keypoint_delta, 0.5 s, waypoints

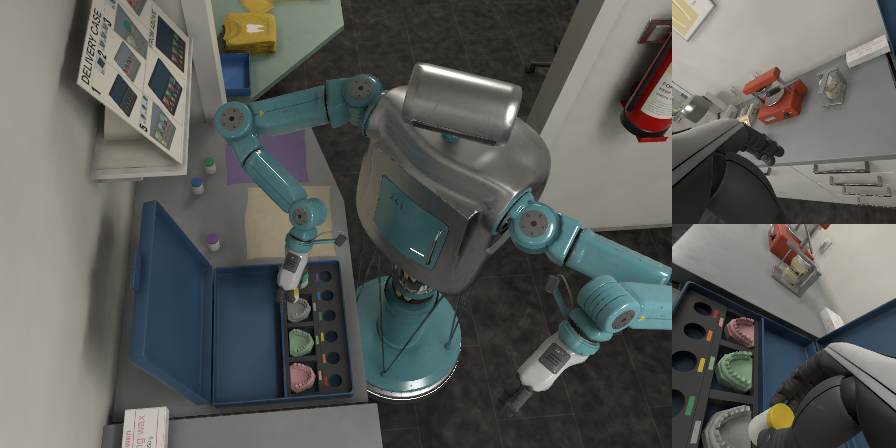R -54 1344 661, 0 100 0, -45 0 -89, 22, tips 15 26 125, 21 62 126, 3 64 125. L 364 1035 339, 0 100 0, 71 0 71, 96, tips 15 12 123, 21 -106 124, 4 -106 125. Base. Camera 1454, 3 84 54, 100 -4 0

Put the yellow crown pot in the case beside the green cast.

R577510437489500488508500513t502516496i499489497m500494498 L500500500500500500500500500
